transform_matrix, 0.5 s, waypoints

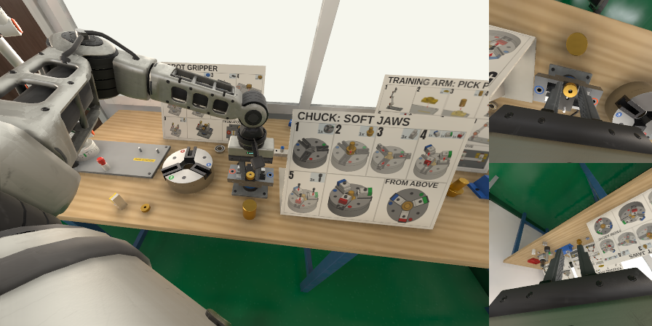R 280 -411 330, 57 0 -82, 0 100 0, 26. L 424 191 94, 0 0 -100, -39 92 0, 31. Base. Head 29 46. Camera 111 39 498, 61 34 -72, 48 -88 0
right matrix: -0.824 0.003 0.567 0.280 0.004 1.000 0.000 -0.411 -0.567 0.002 -0.824 0.330; gripper: 0.026
left matrix: -0.921 -0.389 -0.002 0.424 -0.389 0.921 0.000 0.191 0.001 0.001 -1.000 0.094; gripper: 0.031
base: 0.000 0.000 0.000
head: 0.501 0.798

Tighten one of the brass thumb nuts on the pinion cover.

right matrix: -0.824 0.003 0.567 0.280 0.004 1.000 0.000 -0.411 -0.567 0.002 -0.824 0.331
left matrix: -0.037 -0.999 -0.001 0.424 -0.999 0.037 -0.001 0.191 0.001 0.001 -1.000 0.094
